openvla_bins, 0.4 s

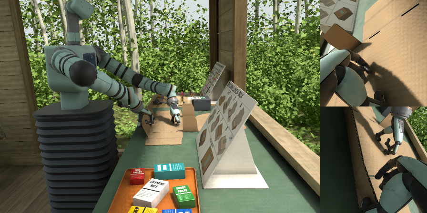R -67 102 1259, 6 97 24, 77 -20 61, 26, tips 14 13 90, 13 66 91, 5 36 62. L 83 102 1405, 6 97 24, -35 -21 91, 22, tips 11 -14 89, 14 -62 90, 5 -36 61. Base. Camera 434, -6 -97 -24

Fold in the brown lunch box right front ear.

157 109 144 126 81 116 80 128 128 128 128 128 128 128 128 128 128 128 128 128 128 128 83 128 128 128 128 128 128 128 128 128 128 128 128
